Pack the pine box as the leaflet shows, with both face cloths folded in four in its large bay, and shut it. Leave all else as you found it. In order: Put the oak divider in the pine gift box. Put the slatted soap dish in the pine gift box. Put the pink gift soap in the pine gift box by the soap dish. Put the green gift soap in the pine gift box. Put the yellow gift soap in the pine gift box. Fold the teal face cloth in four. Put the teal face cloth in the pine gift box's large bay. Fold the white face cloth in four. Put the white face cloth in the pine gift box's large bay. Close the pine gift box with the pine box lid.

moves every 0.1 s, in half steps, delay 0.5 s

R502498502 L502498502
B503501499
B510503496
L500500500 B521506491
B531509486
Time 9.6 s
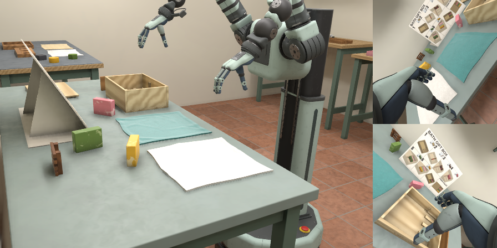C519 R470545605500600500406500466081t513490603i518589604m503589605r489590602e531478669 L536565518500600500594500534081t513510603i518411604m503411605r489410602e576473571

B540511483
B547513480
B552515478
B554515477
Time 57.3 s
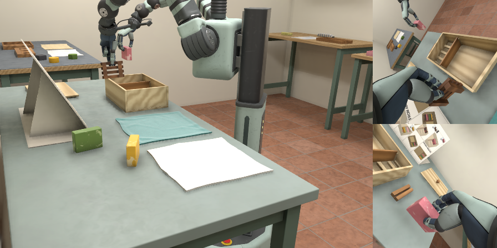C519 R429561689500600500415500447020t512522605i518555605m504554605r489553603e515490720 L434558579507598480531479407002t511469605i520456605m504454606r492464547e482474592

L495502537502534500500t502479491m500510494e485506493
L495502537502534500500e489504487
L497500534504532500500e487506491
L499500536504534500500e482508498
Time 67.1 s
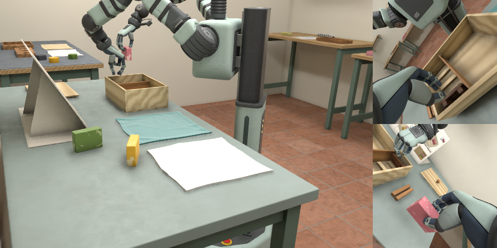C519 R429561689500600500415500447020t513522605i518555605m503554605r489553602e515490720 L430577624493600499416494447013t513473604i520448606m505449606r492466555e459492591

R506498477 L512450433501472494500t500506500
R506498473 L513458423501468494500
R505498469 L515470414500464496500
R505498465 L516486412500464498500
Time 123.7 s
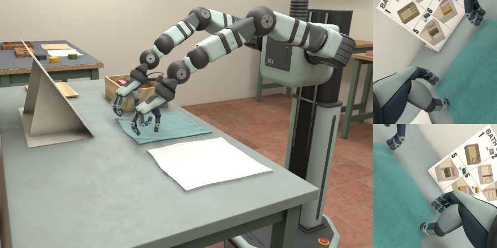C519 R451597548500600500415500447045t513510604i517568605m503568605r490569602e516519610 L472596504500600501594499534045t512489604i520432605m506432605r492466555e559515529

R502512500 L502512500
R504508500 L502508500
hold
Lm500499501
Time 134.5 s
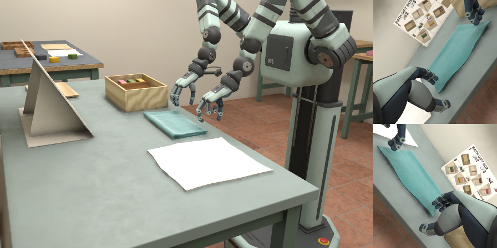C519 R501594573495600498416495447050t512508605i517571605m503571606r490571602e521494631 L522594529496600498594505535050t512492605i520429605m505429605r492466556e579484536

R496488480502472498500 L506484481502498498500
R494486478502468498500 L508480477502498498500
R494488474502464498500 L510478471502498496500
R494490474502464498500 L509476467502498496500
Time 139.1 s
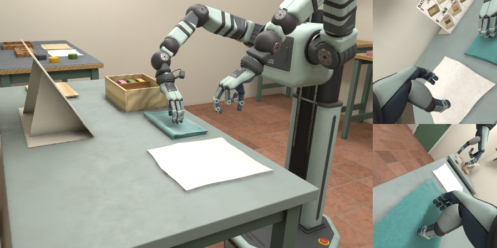C519 R493598541500600500544500410064t512501605i517578605m503578606r489577602e513517617 L532571486500600500593500537050t512492605i520429605m505429605r492466556e606477513

hold
hold
hold
R502502502500500498500t500503500i500497500m500497500r500497500
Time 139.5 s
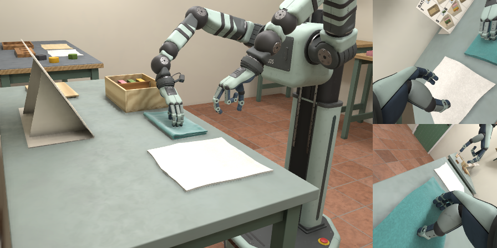C519 R493601541499600499544499410064t512501605i517578605m503578606r489577602e513519617 L532571486500600500593500537050t512492605i520429605m505429605r492466556e606477513

R502504502498500498500t500504500i500496500m500495500r500496500
Ri500496500r500496500
Rt500505500i500495500m500495500r500496500
Ri500495500m500495500r500496500
Rt500505500i500495500m500495500r500495500
Rt500505500i500495500m500495500r500495500
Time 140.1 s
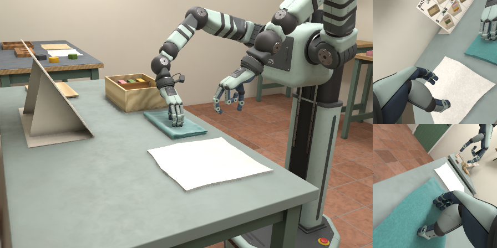C519 R493601541500600498544499410063t512501605i517577605m503577605r490576602e513519617 L532571486500600500593500537050t512492605i520429605m505429605r492466556e606477513

Rt500505500i500495500m500495500r500495500
Rt500505500i500495500m500495500r500495500
Rt500505500i500495500m500495500r500495500
R500504504t501505500i500495500m500495500r500495500
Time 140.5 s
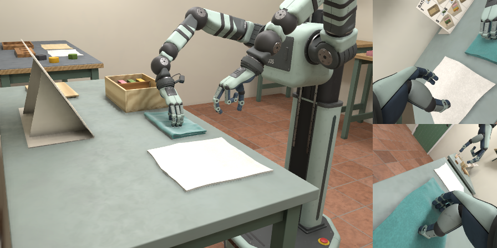C519 R493601541500600498544498410055t512504604i517572605m503571605r490571602e513520617 L532571486500600500593500537050t512492605i520429605m505429605r492466556e606477513

Rt501505500i500495500m500495500r500494500
Rt501505500i500495500m500495500r500494500
Rt500505500i500495500m500495500r500494500
Rt500506500i500495500m500495500r500494500
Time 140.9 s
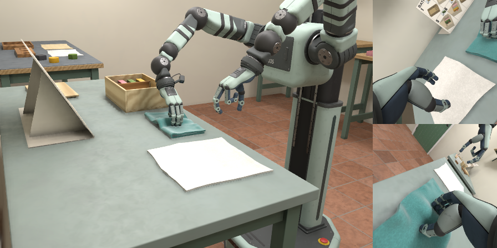C519 R493601541500600498544498410048t512507604i517567605m503567605r490566602e512520617 L532571486500600500593500537050t512492605i520429605m505429605r492466556e606477513

Ri500494500m500495500r500494500
Rt500506500i500494500m500495500r500494500
Rt500506500i500494500m500495500r500494499
Rt500506500i500494500m500495500r500494499
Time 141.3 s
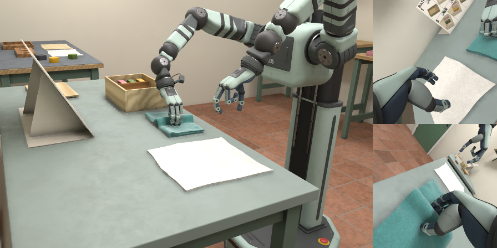C519 R493601541500600498544498410038t512511604i517562605m503561605r490558603e512520617 L532571486500600500593500537050t512492605i520429605m505429605r492466556e606477513

Rt500506500i500494500m500495500r500494500
Rt500506500i500493500m500495500r500495500
Rt500506500i500493500m500495500r500495500
Rt501507500i500492499m500495500r500494500
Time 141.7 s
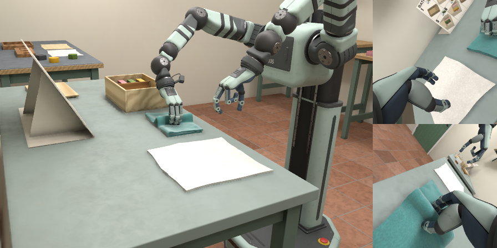C519 R493601541500600498544498410027t512515604i517555606m503555605r490551603e512520617 L532571486500600500593500537050t512492605i520429605m505429605r492466556e606477513

Rt501507500i500492499m500495500r500495500
Rt501508499i500492498m500495500r500496500
Rt501504499m500495500
Ri500494498m500494499
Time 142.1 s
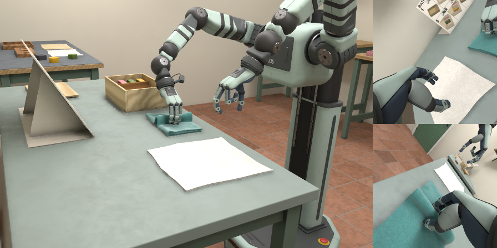C519 R493601541500600498544498410016t512520605i517549606m503549605r489545602e512520617 L532571486500600500593500537050t512492605i520429605m505429605r492466556e606477513

Rt501508499i500497499m500498499
Rt501514497i500495498m501498498
R500504504t502518496i499493497m501498498
hold
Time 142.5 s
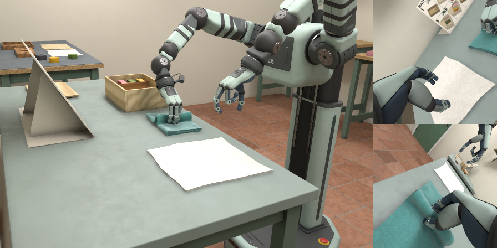C519 R493601541500600498544498410010t512522605i517544606m503544606r489540603e512520617 L532571486500600500593500537050t512492605i520429605m505429605r492466556e606477513

hold
Rm500496498
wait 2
R502502502t502520494i499489496m500495498
R502498502t503526491i499486494m501493497
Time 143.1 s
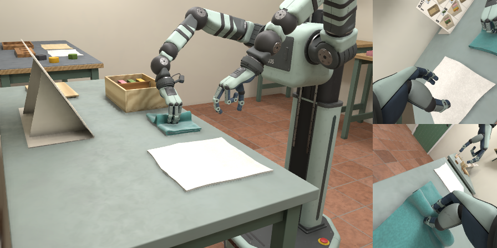C519 R493601541500600498544498410007t512524605i518543606m503543606r489539603e513520617 L532571486500600500593500537050t512492605i520429605m505429605r492466556e606477513

R502492502
R502486502t503526490i499486493m501493496
R502480502i501486494
R502474502
R500468504
R500462504502500502500t502526490i497485493m499491496
R502460502
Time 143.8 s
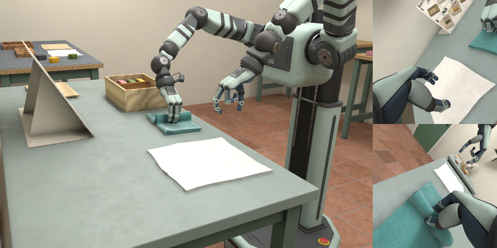C519 R493601541500600498544498410005t511525605i515542605m504543606r489539603e513519618 L532571486500600500593500537050t512492605i520429605m505429605r492466556e606477513

R502458500i497485493
R502458502m502492496
R500458504
R498458504
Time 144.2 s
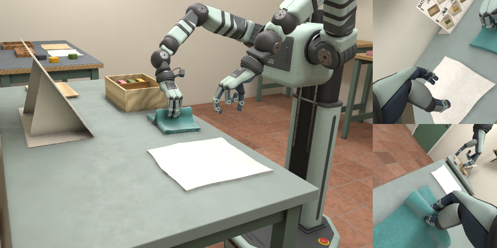C519 R493595541500600498544498410005t513525605i520542606m504543606r489539603e513516619 L532571486500600500593500537050t512492605i520429605m505429605r492466556e606477513

R496458504502500500500
R496456504
R497458506
R493458511
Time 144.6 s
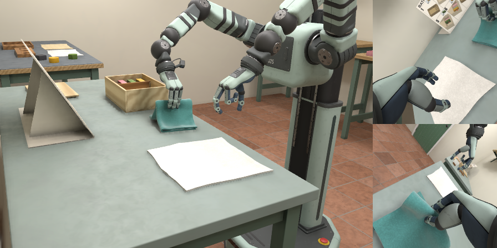C519 R493588541500600499544499410004t512525605i518542606m502542606r489539603e515511619 L532571486500600500593500537050t512492605i520429605m505429605r492466556e606477513

R489460515
R488464519
R486468521500498500500
R486470521
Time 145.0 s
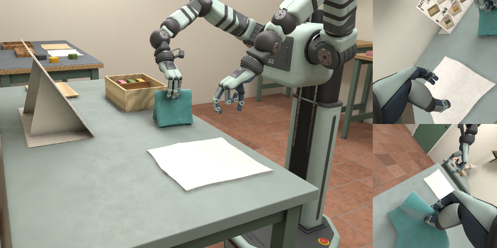C519 R493579541500600500544500410004t512525605i518542606m503542606r489539603e516507620 L532571486500600500593500537050t512492605i520429605m505429605r492466556e606477513

R484474521
R486478521
R488482519
R489486517500498500500
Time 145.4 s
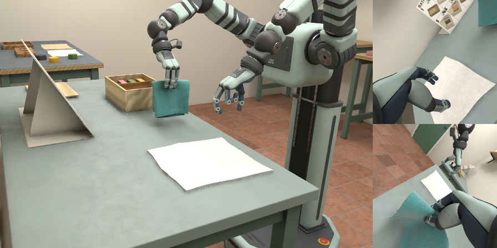C519 R490570544500600500544500410004t512525605i518542606m503542606r489539603e518503623 L532571486500600500593500537050t512492605i520429605m505429605r492466556e606477513

R491488513
R495492508
R499494506
hold
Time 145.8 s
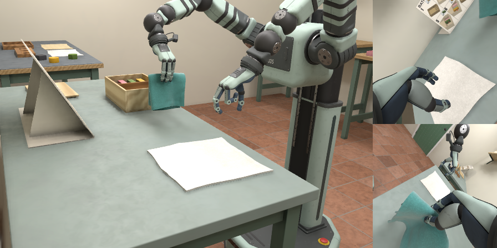C519 R487565548500600500545500411004t512525605i518542606m503542606r489539603e518502625 L532571486500600500593500537050t512492605i520429605m505429605r492466556e606477513

hold
hold
hold
hold
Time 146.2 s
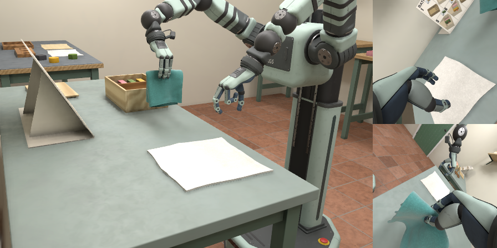C519 R485563550500600500546500411004t512525605i518542606m503542606r489539603e518501627 L532571486500600500593500537050t512492605i520429605m505429605r492466556e606477513

hold
hold
hold
hold
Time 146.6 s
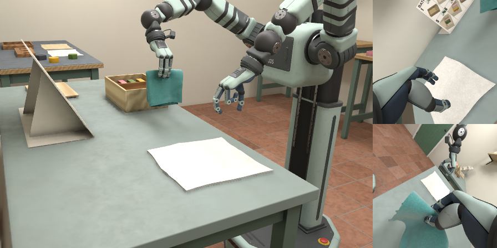C519 R485563550500600500546500411004t512525605i518542606m503542606r489539603e518501627 L532571486500600500593500537050t512492605i520429605m505429605r492466556e606477513

hold
hold
hold
hold
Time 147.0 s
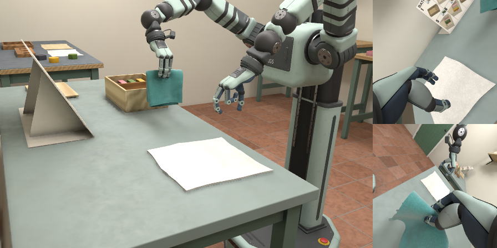C519 R485563550500600500546500411004t512525605i518542606m503542606r489539603e518501627 L532571486500600500593500537050t512492605i520429605m505429605r492466556e606477513

hold
hold
hold
R500498504
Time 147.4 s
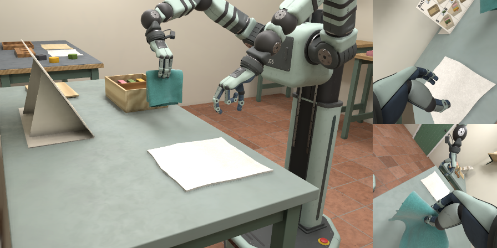C519 R485563550500600500546500411004t512525605i518542606m503542606r489539603e518501627 L532571486500600500593500537050t512492605i520429605m505429605r492466556e606477513

R499498506
R497498508
R497500510
R493500515
R491500517
R490500521
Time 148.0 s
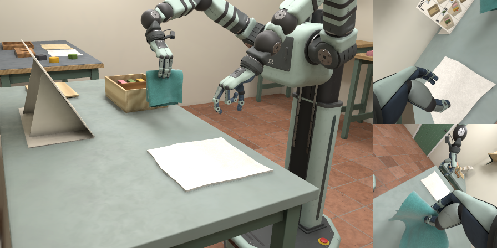C519 R485563551500600500546500411004t512525605i518542606m503542606r489539603e518501627 L532571486500600500593500537050t512492605i520429605m505429605r492466556e606477513

R488500525
R484500527
R483500530500498500500
R483502532
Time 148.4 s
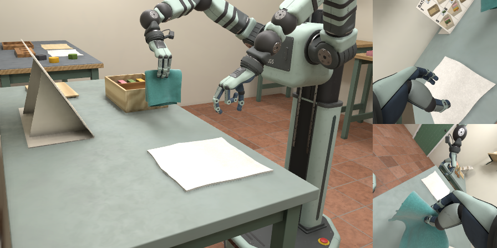C519 R483563552500600500546500411004t512525605i518542606m503542606r489539603e517501628 L532571486500600500593500537050t512492605i520429605m505429605r492466556e606477513

R483502532
R481502532
R483502534
R483502536
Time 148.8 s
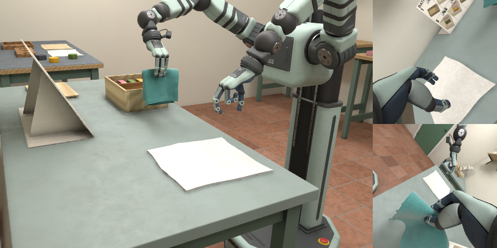C519 R480564557500600500546500411004t512525605i518542606m503542606r489539603e517502630 L532571486500600500593500537050t512492605i520429605m505429605r492466556e606477513

R483502534
R483502532
R483502534
R483502534
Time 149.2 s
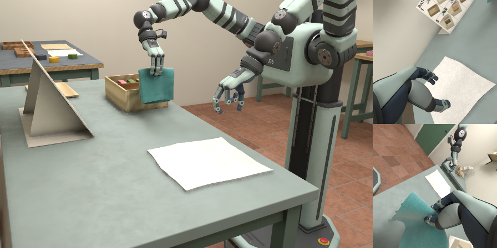C519 R477564562500600500547500412004t512525605i518542606m503542606r489539603e516503633 L532571486500600500593500537050t512492605i520429605m505429605r492466556e606477513

R485502533
R485504533
R485506533
R485508531
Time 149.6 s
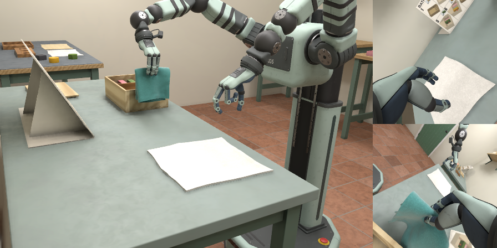C519 R472565570500600500547500412004t512525605i518542606m503542606r489539603e515503636 L532571486500600500593500537050t512492605i520429605m505429605r492466556e606477513

R485510533
R487512533
R487514531
R486514529
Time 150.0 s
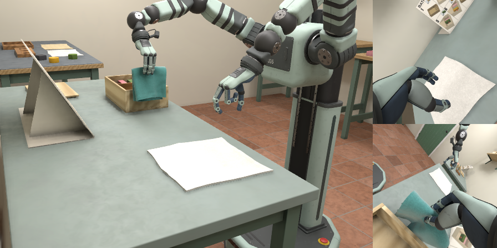C519 R468566577500600500547500412004t512525605i518542606m503542606r489539603e514505639 L532571486500600500593500537050t512492605i520429605m505429605r492466556e606477513

R486516529
R488520529
R488522527
R490524525
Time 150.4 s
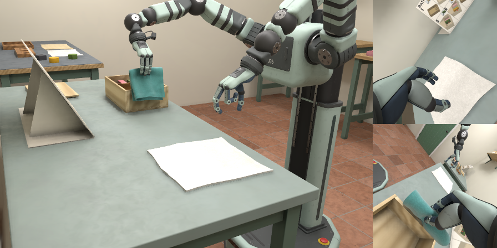C519 R465568583500600500547500412004t512525605i518542606m503542606r489539603e513507642 L532571486500600500593500537050t512492605i520429605m505429605r492466556e606477513

R492528523498500500500
R492528521
R492528519498500500500
R493530517498500498500
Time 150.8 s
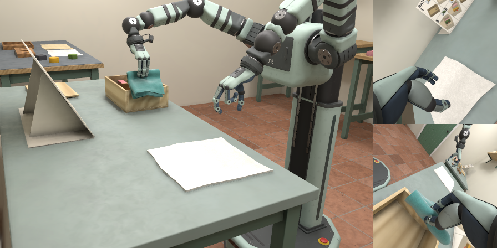C519 R462571588500600500547500412004t512525605i518542606m503542606r489539603e512509644 L532571486500600500593500537050t512492605i520429605m505429605r492466556e606477513

R493532517
R494532519498500498500
R495532516496500500500
R495532514496500500500
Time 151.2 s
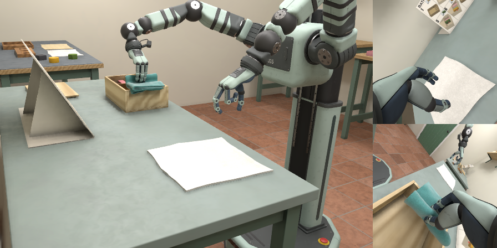C519 R459578594500600499547499412004t512525605i518542606m503542606r489539603e510513645 L532571486500600500593500537050t512492605i520429605m505429605r492466556e606477513

R495530514496500498500
R495530514
R495530514498500498500
R495524514496500498500
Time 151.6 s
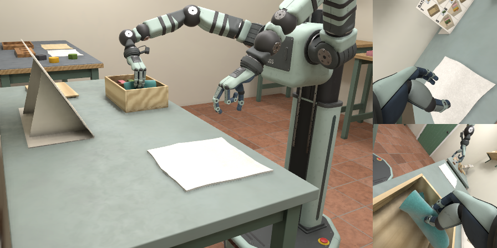C519 R457585597501600497547497412004t512525605i518542606m503542606r489539603e508519646 L532571486500600500593500537050t512492605i520429605m505429605r492466556e606477513

R495518516496500498500
R496510518
R496506518498500500500
R497502514
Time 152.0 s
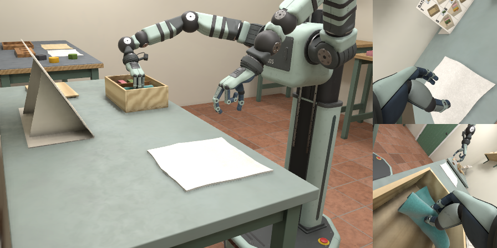C519 R455591600502600495547494412004t512526605i518542606m503543606r489539603e507525647 L532571486500600500593500537050t512492605i520429605m505429605r492466556e606477513

R497500510
R499498508
R501500506
hold
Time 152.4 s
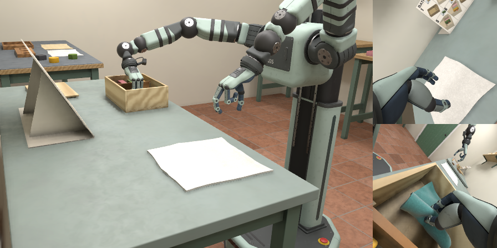C519 R454596604504600492547492412004t512526605i518542606m503543606r489539603e506531648 L532571486500600500593500537050t512492605i520429605m505429605r492466556e606477513

hold
hold
hold
hold
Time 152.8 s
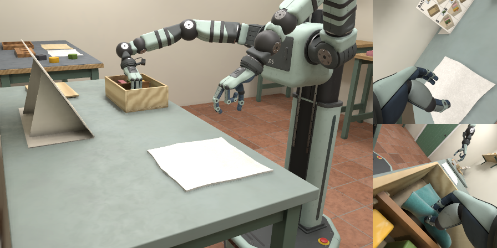C519 R452596606503600492547491412004t512526605i518542606m503543606r489539603e506533648 L532571486500600500593500537050t512492605i520429605m505429605r492466556e606477513

R506498499
hold
hold
R504498500
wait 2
R504498500500500498500
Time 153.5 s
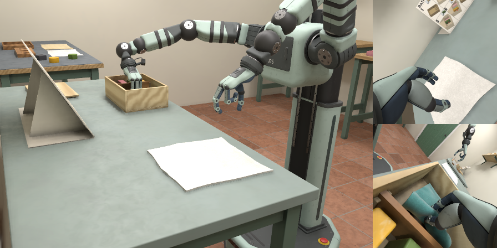C519 R452596606503600492547491412004t512526605i518542606m503543606r489539603e506533649 L532571486500600500593500537050t512492605i520429605m505429605r492466556e606477513

R504496502498500498500
R504496502494500499500
R502494502492500497500e500514496
R502494502490500495500
R502492502487500493500
R502492504487500493500
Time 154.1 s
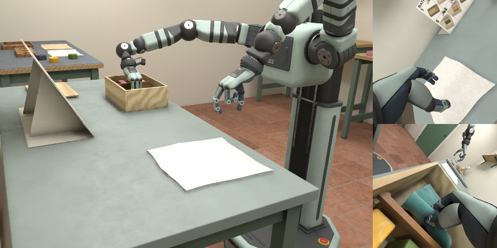C519 R453596606504600492546491412004t512526605i518542606m503543606r489539603e506534648 L532571486500600500593500537050t512492605i520429605m505429605r492466556e606477513

R503492506487500493500
R502492504487500493500
R504494504490500495500
R506496501494500497500
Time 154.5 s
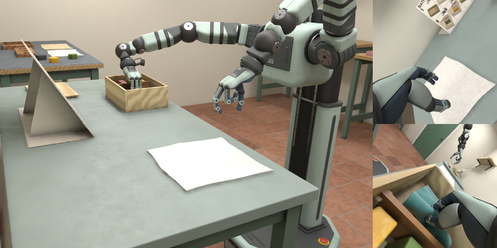C519 R452595606507599485546484413004t512526605i518543606m503543606r489539603e506536649 L532571486500600500593500537050t512492605i520429605m505429605r492466556e606477513

R506496503496500498500
hold
hold
hold
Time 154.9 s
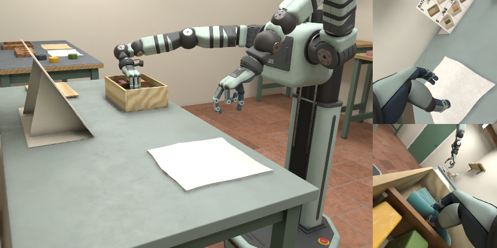C519 R452594607512596476545473415004t512526605i518543606m503543606r489539603e506542647 L532571486500600500593500537050t512492605i520429605m505429605r492466556e606477513

R506498499
hold
R508498499
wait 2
R506496499
hold
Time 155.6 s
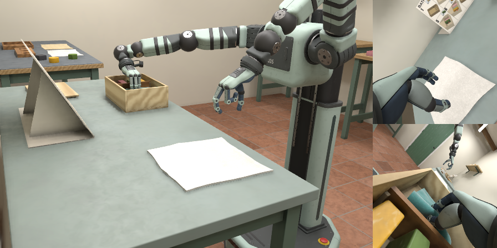C519 R452594607513596474545471416004t512526605i518543606m503543606r489539603e506545646 L532571486500600500593500537050t512492605i520429605m505429605r492466556e606477513

Rt503525491
R506498499t502516495i499494497m501500498r499506501
Rt501498499i500513501m500514500r499517501
Rt500485500i500523500m500525500r500523500
